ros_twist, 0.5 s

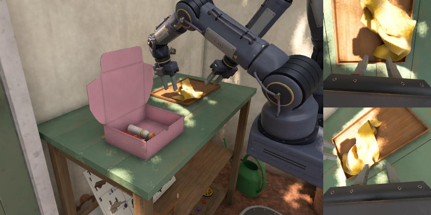R 469 -46 86, 59 2 -81, -27 -94 -22, 41. L 595 96 62, -14 -23 -96, -98 -11 16, 44. Base. Camera -128 836 427, 66 -63 -41, -69 -73 0

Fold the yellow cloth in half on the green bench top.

right_twist: {linear: {x: 0.032, y: 0.033, z: -0.045}, angular: {x: -0.42, y: -0.11, z: 0.22}}
right_gripper: {position: 0.044}
left_twist: {linear: {x: -0.018, y: -0.021, z: -0.028}, angular: {x: 0.01, y: -0.27, z: -0.44}}
left_gripper: {position: 0.041}
cmd_vel: {linear: {x: 0.000, y: 0.000}, angular: {z: 0.000}}
